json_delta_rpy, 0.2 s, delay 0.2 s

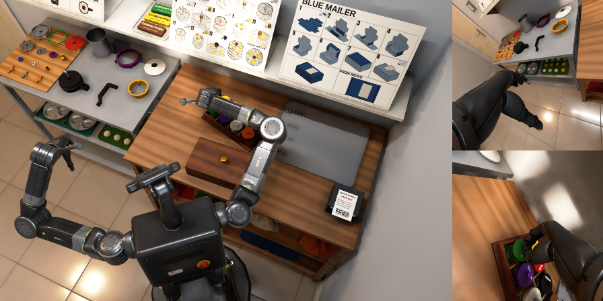R 639 -275 100, -1 -16 -99, 97 -26 3, 3, tips 15 38 124, 24 55 125, 6 59 125, -10 43 56, -22 41 51. L 479 328 228, 0 0 -100, -100 0 0, 96, tips 15 12 123, 21 -106 124, 4 -106 125, -13 -107 122, -28 -104 102. Base. Camera -359 -88 1471, 48 -11 -87, -28 -96 -3

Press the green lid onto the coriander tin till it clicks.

{"right": {"position": {"x": -0.7, "y": 0.2, "z": -2.7}, "grip": 0.00}}
